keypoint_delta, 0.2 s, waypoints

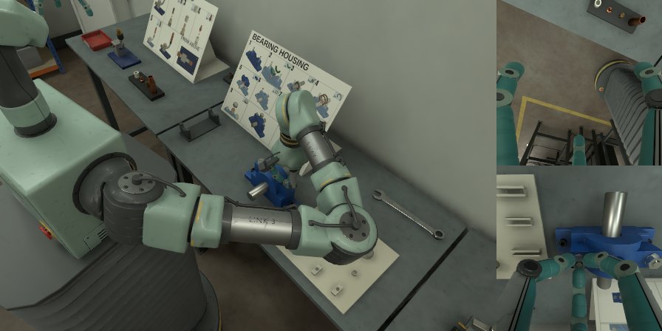R 105 695 568, 0 100 0, -17 0 99, 13, tips 0 -15 146, 13 7 146, -12 7 145. L -585 468 1065, 0 100 0, 100 0 4, 142, tips 0 82 147, 71 -41 147, -71 -41 147. Base. Camera 792, 0 75 67, 100 0 0

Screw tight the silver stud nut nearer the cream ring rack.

R500501500493500512507500487t500502499i494498497m505496498 L500500499 B500500500
